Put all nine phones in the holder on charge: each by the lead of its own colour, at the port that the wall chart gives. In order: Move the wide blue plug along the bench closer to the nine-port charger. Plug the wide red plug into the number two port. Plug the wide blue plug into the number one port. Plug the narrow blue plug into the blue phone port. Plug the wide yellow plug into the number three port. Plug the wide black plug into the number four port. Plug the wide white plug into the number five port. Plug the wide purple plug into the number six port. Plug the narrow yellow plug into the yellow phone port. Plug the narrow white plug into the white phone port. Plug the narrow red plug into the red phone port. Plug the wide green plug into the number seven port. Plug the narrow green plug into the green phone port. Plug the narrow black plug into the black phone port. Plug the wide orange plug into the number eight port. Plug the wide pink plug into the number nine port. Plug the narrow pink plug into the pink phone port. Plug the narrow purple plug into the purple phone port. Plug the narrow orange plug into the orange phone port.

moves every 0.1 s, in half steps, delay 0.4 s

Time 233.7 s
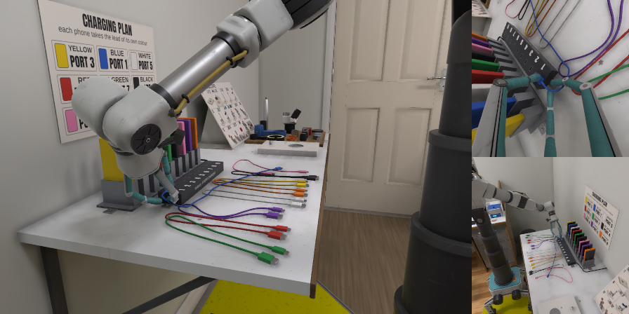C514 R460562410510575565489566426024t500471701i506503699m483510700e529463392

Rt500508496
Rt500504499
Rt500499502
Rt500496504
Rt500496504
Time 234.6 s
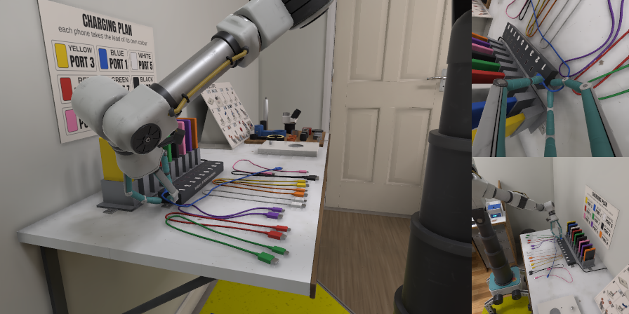C514 R460562410510575565489566426023t500473701i506503699m483510700e529462391

R520506503497498498500t500504496
R516498502489494502500t500506495e495528596
R512490504484494505500t500508496e495530634
R506484512478494509500t500512497e499524639
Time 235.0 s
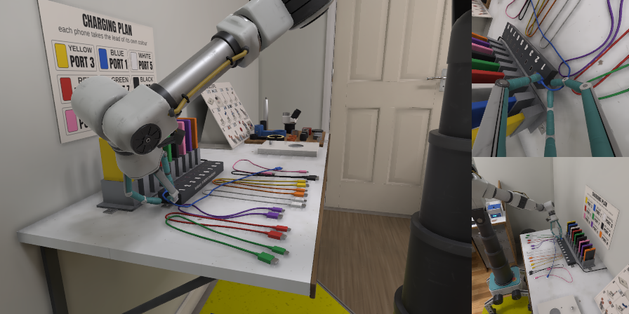C514 R460562410510575565489566426025t500470701i506503699m483510700e530463392

R503486512480492507500t500511501e503510600
R506490505482492504500t500507504
R504496501489494502500
R503502502t500497504
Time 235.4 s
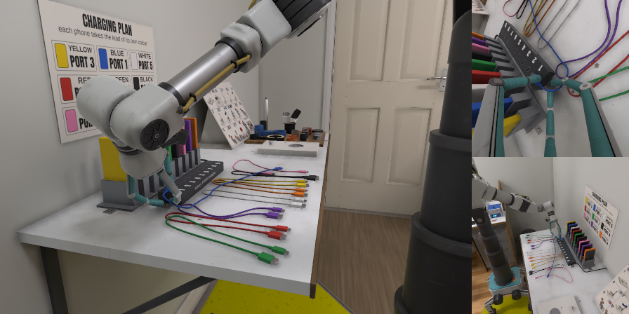C514 R461561410507580560490560421020t500477696i506503699m483510700e529467412

Rt500490503
Rt500485501
Rt500490498
Rt500493496m490506500
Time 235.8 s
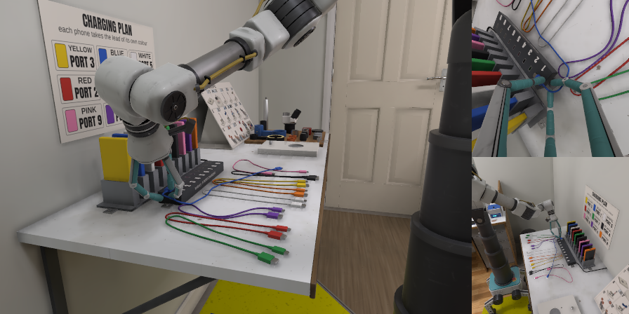C514 R461560410503584554492554416018t500480700i506503699m483510700e530468422

Rt500504497
Rt500507499
Rt500508501
hold
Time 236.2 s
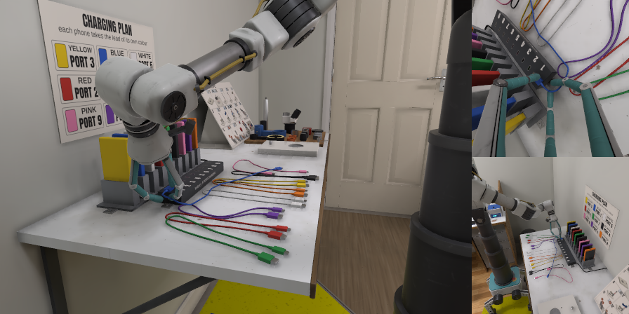C514 R461561410503584554492554416028t500466701i506503699m482510700e530468422

hold
hold
hold
hold
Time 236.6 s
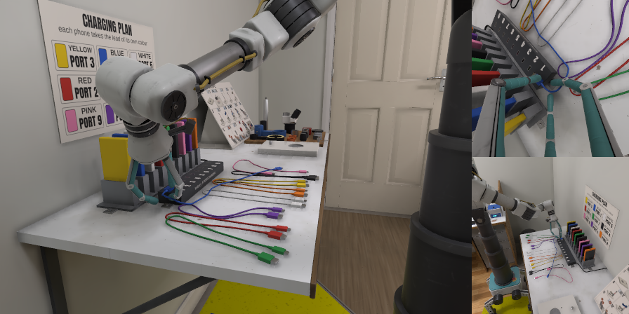C514 R461560410503584554492554416030t500473700i506503699m473516700e530468422

hold
R504494501
R504486501
R504476501499506502500
R503470502496514505500
R502470504494526508500
R501472506493534512500
R500478510493540512500
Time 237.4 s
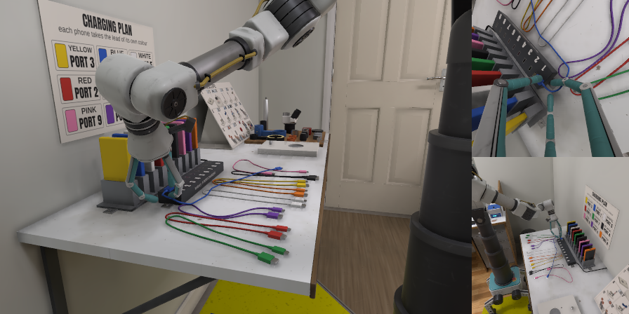C514 R461558410503584554492554416030t500473700i506503699m473516700e530468424

R500484510492544514500
R499490512490544513500
R500494510490544513500
R500494513492542514500
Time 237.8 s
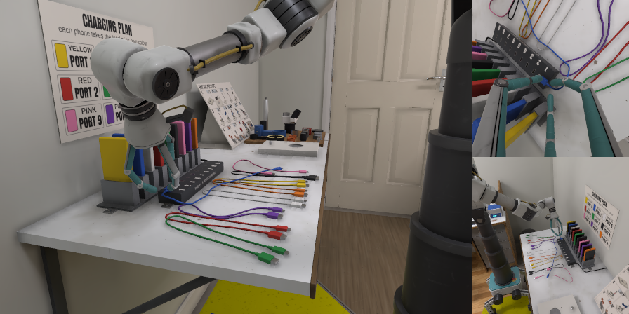C514 R461554410507587549474549417030t500473700i506503699m473516700e530467426

R500494513492542514500
R500496513491542516500
R502498514491544516500
R502498514492544514500
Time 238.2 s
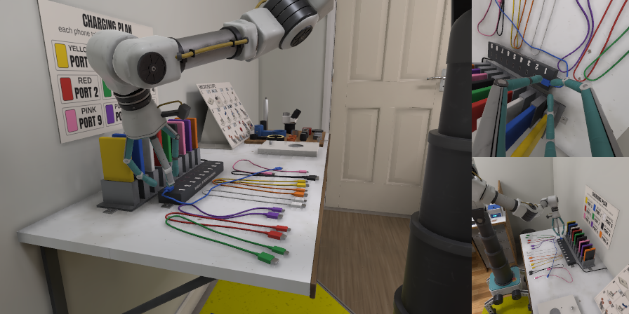C514 R461552411513590542449542425030t500473700i506503699m473516700e530467427

R503498512490544513500
R500496513490542513500
R502498514489542514500e505504516
R502498514491542516500e508506516
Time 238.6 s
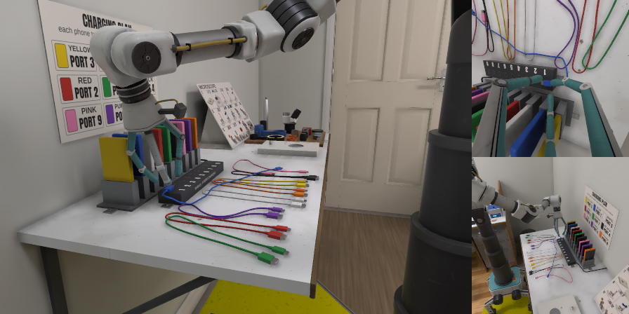C514 R460552413515593533426532441030t500473700i506503699m473516700e532469430

R503498512492544514500e511506516
R503498512492544514500
R503498512490544513500
R502498514490542513500
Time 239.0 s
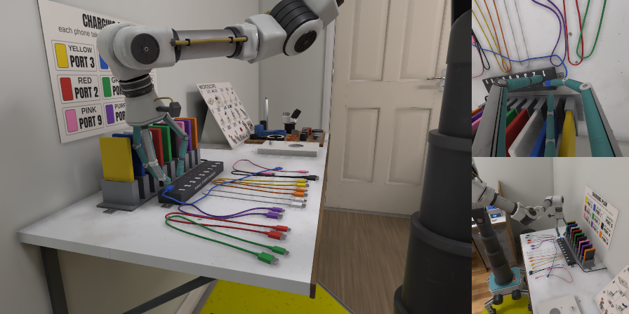C514 R460551414514596525412524458030t500473700i506503699m473516700e535471434

R502498514490542513500
R503498512491542516500
R504498511491544516500
R503498512491544516500
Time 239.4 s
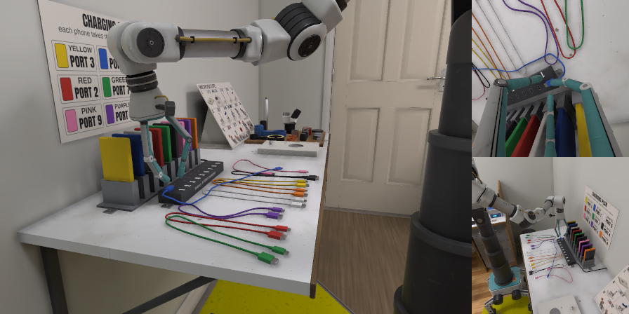C514 R460551416511598515402514485030t500473700i506503699m473516700e538473438

R504498511490540513500
R503500510494528508500
hold
hold
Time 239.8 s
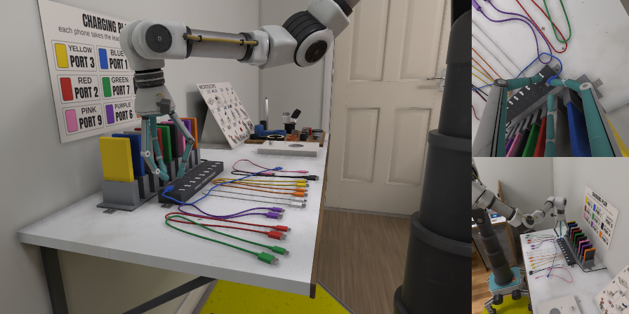C514 R460551417505600508401505510030t500473700i506503699m473516700e544477441

hold
hold
hold
Rt500498499i504502500m513492500
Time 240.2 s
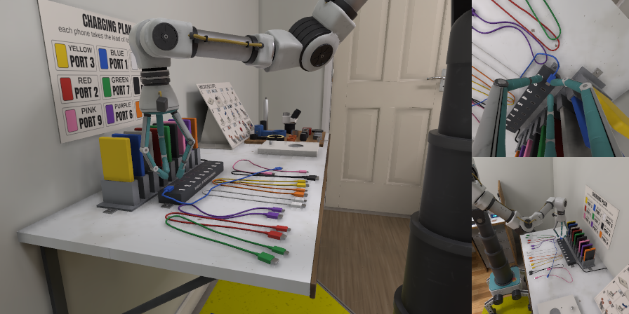C514 R459550418504600505402502519030t500473700i506503699m473516700e546479442

hold
Rt500498500m513492500
Rm508496499
hold
Rm502499500
hold
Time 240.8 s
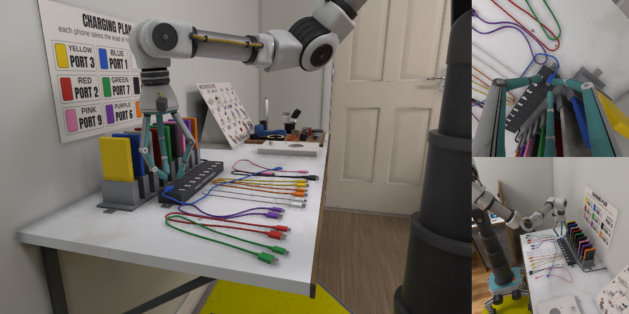C514 R459551418504600506402502519025t500472699i509505699m485509700e546479441

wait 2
R498512503500498500500
R491522506500496500500
R488528506
R490528507
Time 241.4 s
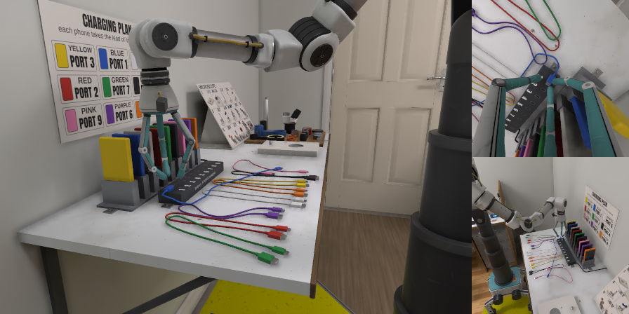C514 R459551418504600506402502519021t500471700i510505699m490506700e546479441

R496522505500498503500
R500520503
R504518501
R503516500
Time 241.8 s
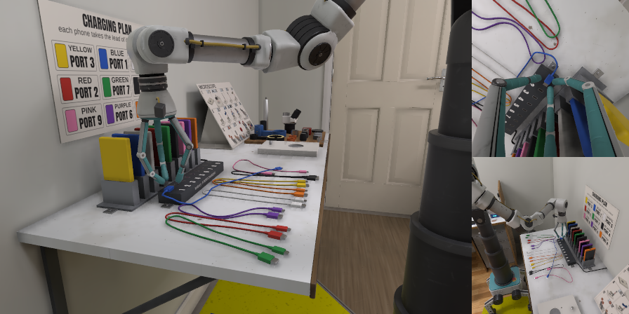C514 R457555419504600506402503517021t500471700i510505699m490506700e544478440

R503512500
R502506501
R503502502
Ri500500501
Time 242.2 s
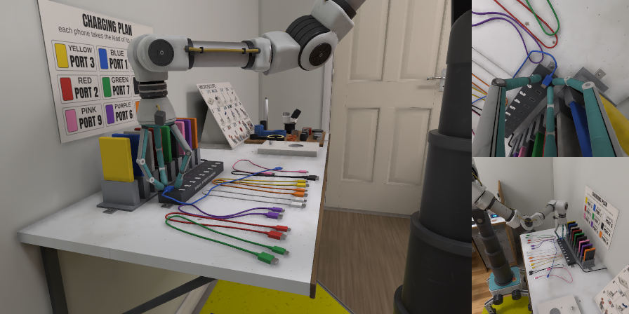C514 R457558419503600506401502517021t500471700i510506699m490506700e545479440

Ri500501501
Rt500509500
hold
Ri499501501
Rt500503500
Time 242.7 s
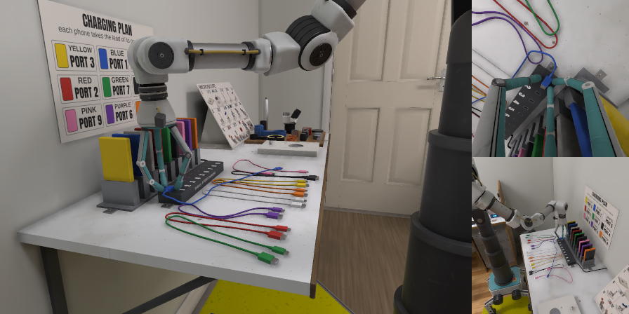C514 R457558419503600506401502516021t500471700i510505700m490506700e545479439

Rt500504500i499501500
Rt500505499
Rt500506499i499501499m500499500
Rt500506498i500500499m501498499
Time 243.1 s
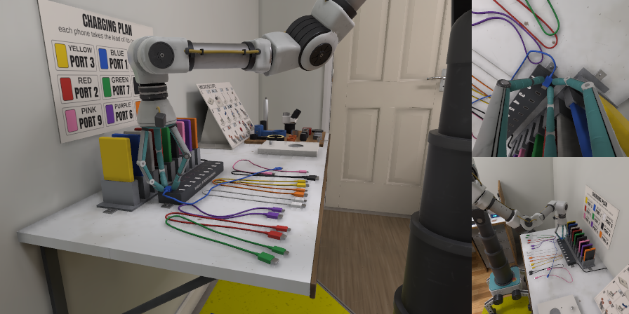C514 R457558419503600506401502516016t500479700i509505700m490506700e545479439

Rt500505498m501497499
Rt500503498i501497500m501496499
Rt500502498i501495500m501494499
hold
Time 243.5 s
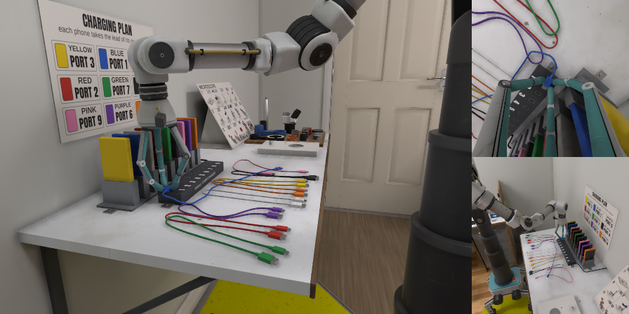C514 R457558419503600506401502517015t500481700i509507699m490507700e545479439

hold
hold
R506498499
R508496499
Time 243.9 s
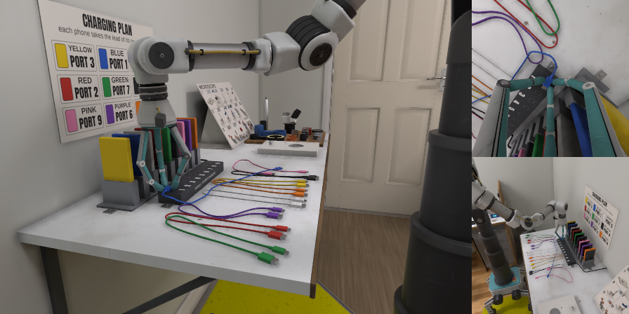C514 R457558419503600506401502517015t500480698i509506699m490505699e545479439

R510494500
R510494500t500502502i499501501m500502501
R510492500t500502503m500503501
R510494500t500504503i499501501
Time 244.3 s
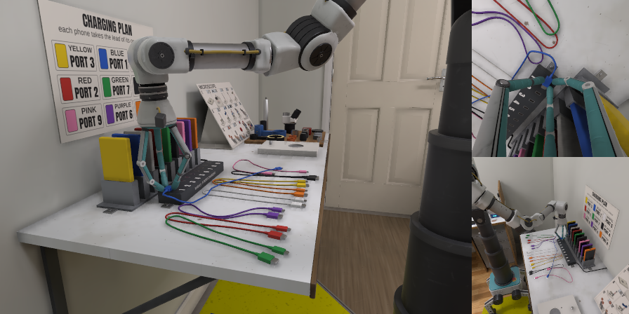C514 R457558419503600506401502517015t500479698i510505699m491504699e545479440

R508496499t500504501i499500500
R506498499t500503498i499498499m500498499
Rt500501496i499496498m500496499
Rt500495496i500494497m500494498
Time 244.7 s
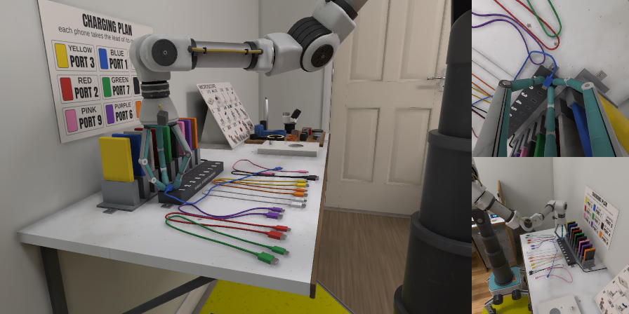C514 R459557419503600506401502516016t500480702i509507700m491508700e546479440

Rt500496496i500494497m500494498
Rt500500497i501495498m501495498
Rt500505499i501499500m501499500
hold
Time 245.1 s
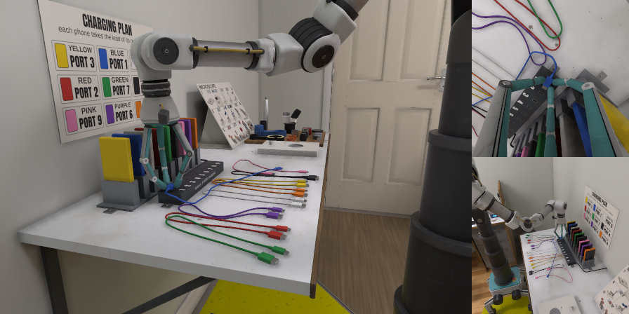C514 R459556418503600506401502517016t500477698i509504698m490504699e546480440

R507500498500496500500
R515500486500482500500
R526502475500466500500
R531502468500458500500
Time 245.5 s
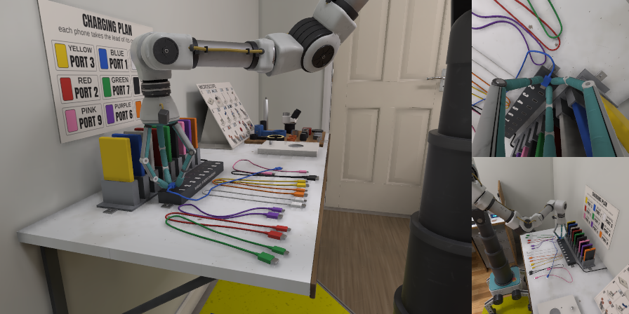C514 R459556418503600506401502517016t500477697i510503698m491503699e546480440

R531500468498456499500e506500512
R529502472498456499500e503496512
R526502475498454499500e502496514
R525502476500454500500e502496511
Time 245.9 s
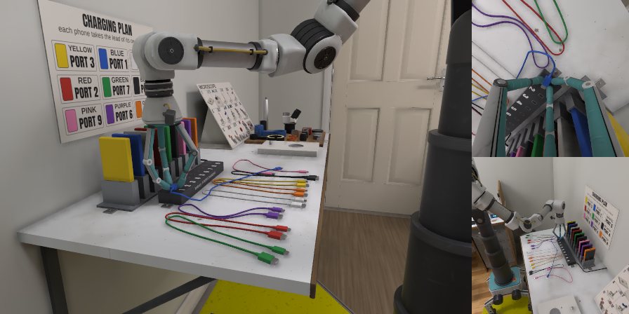C514 R463556414501600507400502498016t500477697i510503698m491504699e548481442

R524502475500454500500
R522502477500454500500
R521504478498454499500
R522504481498454499500
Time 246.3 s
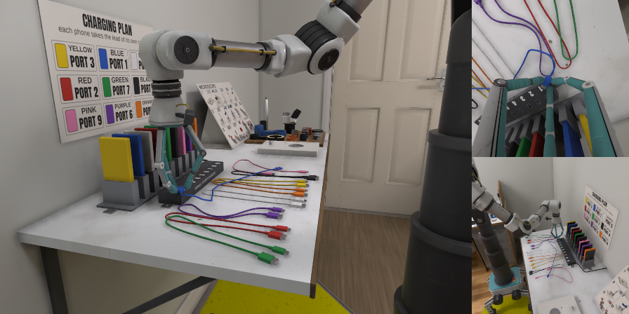C514 R467556409500600507404502471016t500477697i510503698m491504699e550481445

R519504484498454499500
R518504486500452500500
R514504488500452500500
R511502488500452500500
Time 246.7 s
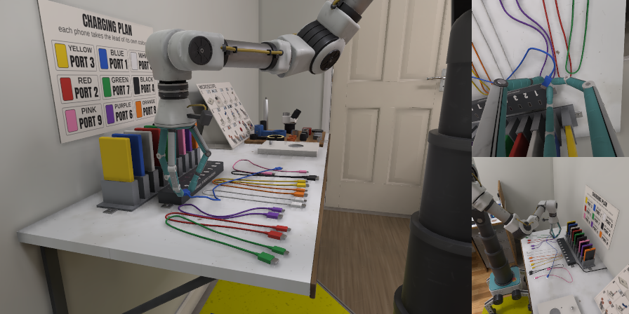C514 R469557406499600506414502449016t500477697i510503698m491504699e551481447

R510502490500454500500
R509502492500454500500
R510504493498454499500
R509502494497454500500
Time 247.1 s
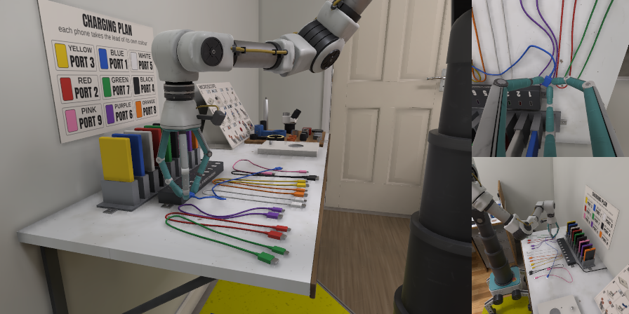C514 R472557403497600506432502427016t500477697i510503698m491504699e551480450

R509502494497452500500
R508502493499452502500
R509502494500452500500
R509502494500454500500
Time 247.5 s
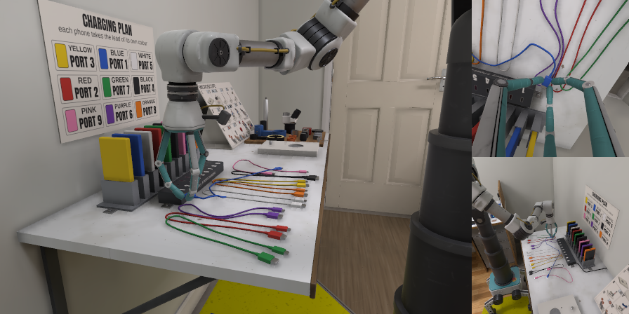C514 R473558401496600504458502409016t500477697i510503698m491504699e551478453

R508502496500454500500
R510502497500452500500
R511502498500452500500
R511502498500452500500
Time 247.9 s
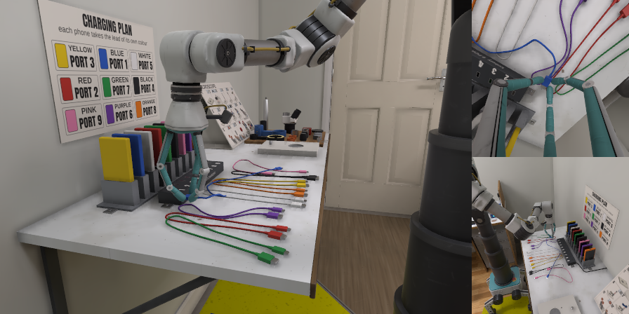C514 R474558400495600503485502401016t500477697i510503698m491504699e550476456

R510502500500458500500
R507502500500472500500
hold
hold
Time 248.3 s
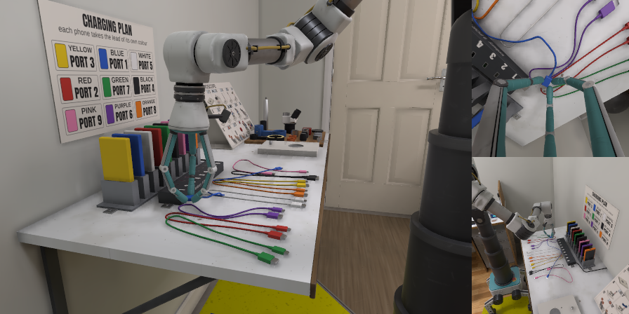C514 R475558400494600501514502401016t500477697i510503698m491504699e550473459

hold
R506502502500484500500
R512504501500468500500
R518504503500456500500
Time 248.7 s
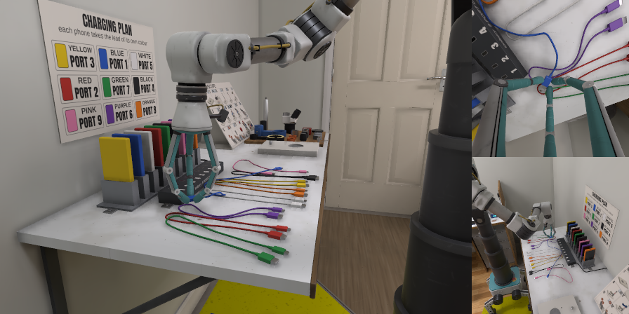C514 R476558399494600501523502403016t500477697i510503698m491504699e549472460

R519504504499454502500
R522504504499454502500
R523506502500454500500
R525506504500452500500
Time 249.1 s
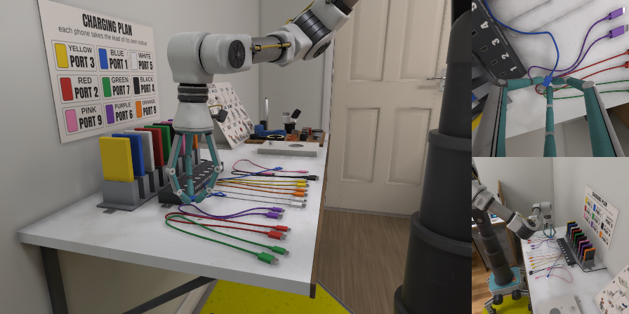C514 R477559400494600500540502408016t500477697i510503698m491504699e549471461

R525506504498452499500
R525506506498452499500e494480521
R527506508500454500500e494480518
R527506508500452500500
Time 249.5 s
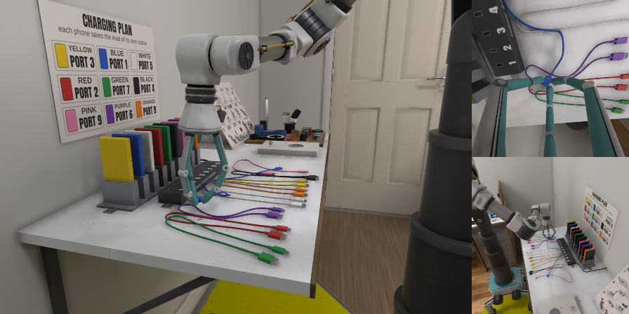C514 R481559400494600498564502423016t500477697i510503698m491504699e550469465

R527506508500452500500
R527508510500452500500
R529508512500452500500
R529506514500452500500
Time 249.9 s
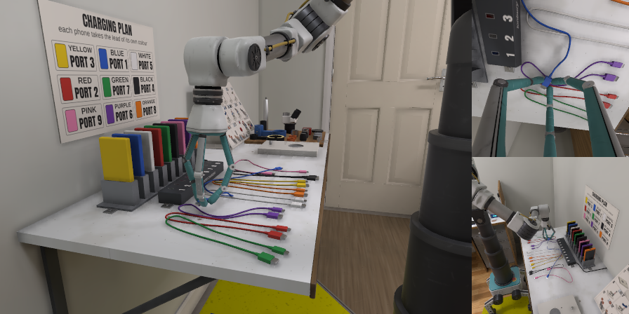C514 R485560400495600496581502441016t500477697i510503698m491504699e550466469

R530506517500452500500
R531506518498452499500
R534508521498450499500
R533508522500450500500
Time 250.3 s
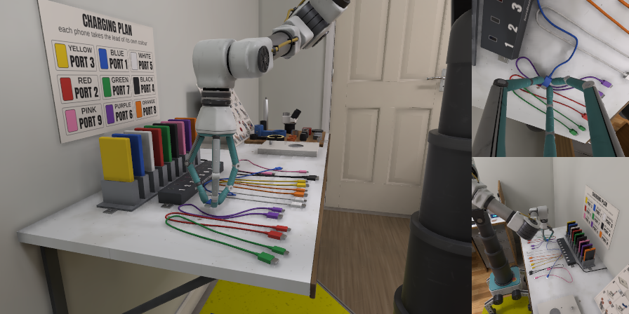C514 R489561402496600495594502467016t500477697i510503698m491504699e551463473

R533508522500450500500
R532508521500452500500
R530508520500452500500
R527508518500454500500
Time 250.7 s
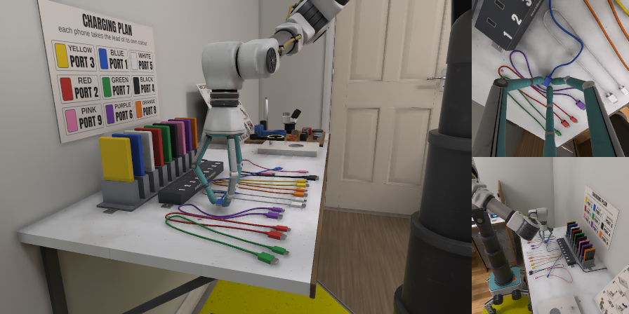C514 R495562405498600494600502496016t500477697i510503698m491504699e552460477

R527508518500454500500
R525508516498454499500
R524508515498456499500
R516504512500470500500
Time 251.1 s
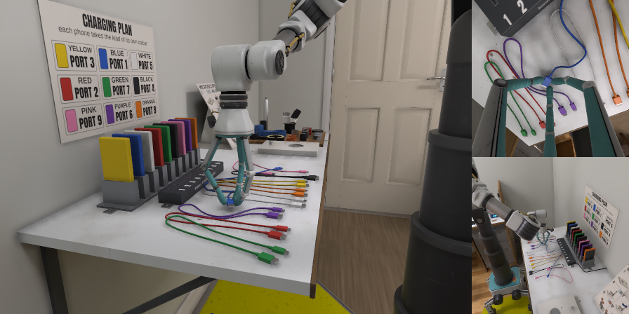C514 R499564409500600494597502525016t500477697i510503698m491504699e553457480

R510502507500484500500
hold
hold
hold
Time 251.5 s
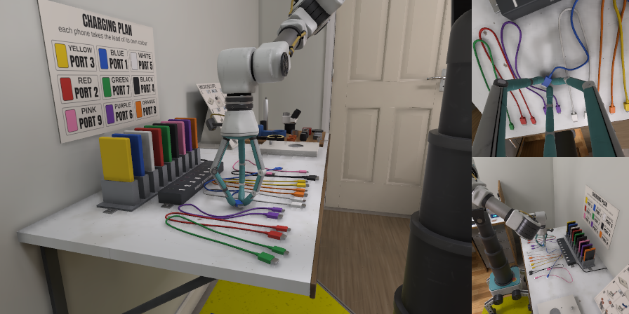C514 R503565411502600494588502548016t500477697i510503698m491504699e554454483

R504504498500516500500
R504504495500532500500
R505504494500544500500
R505502494500548503500
R505504494502548501500
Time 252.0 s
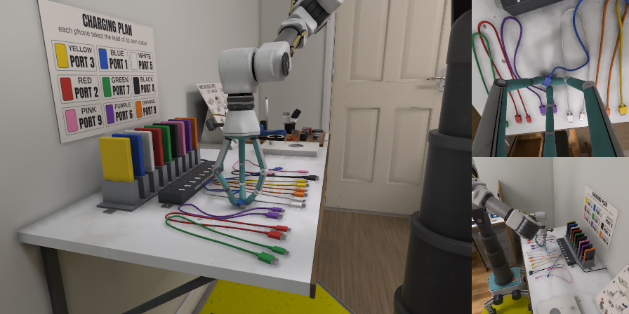C514 R503565411502600494587502550016t500477697i510503698m491504699e554454483

R503504492500548500500
R503504492500548500500
R503504492500546500500
R504504495499532502500
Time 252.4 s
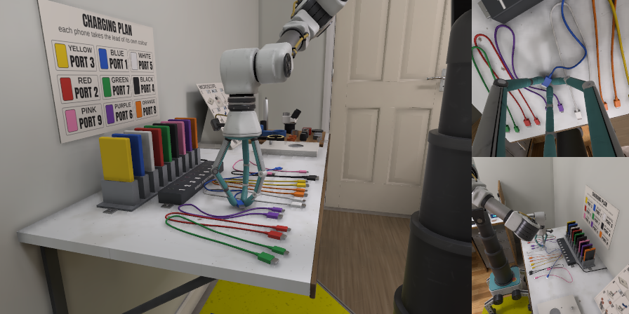C514 R504565410500600494597502523016t500477697i510503698m491504699e557458482

hold
hold
hold
hold
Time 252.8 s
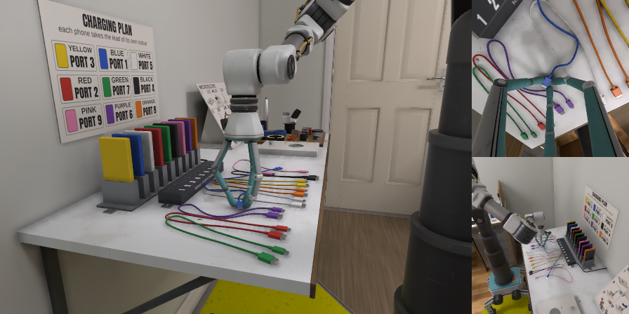C514 R504566408498600494600501497016t500477697i510503698m491504699e559461481

Rt500496500i499504503m499504501
Rt500494500i499506504m499505502
Rt500493500m499505502
Rt500499500m500500501
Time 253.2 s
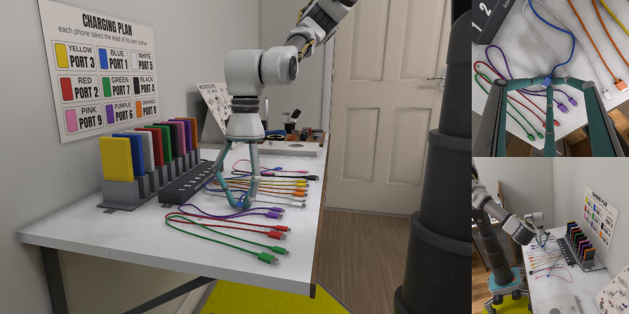C514 R504566408498600494600502495016t500477697i510503698m491504699e559461481

Rt500503500i500503500m501497499
Rt500504500i501503499
Ri502502497
Ri503500497
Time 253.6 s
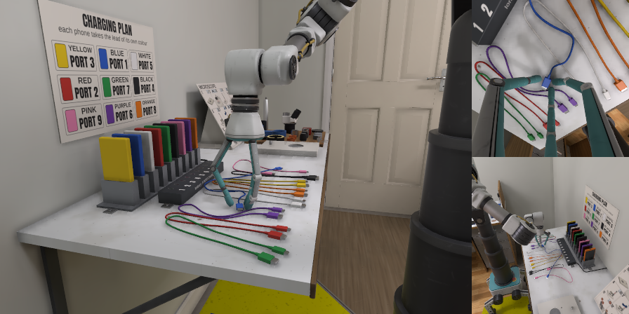C514 R504565409498600494600502495022t500471697i509506701m490509701e559461481

Ri503498498
Rt500498501i500498501
Rt500497502
Ri498499502
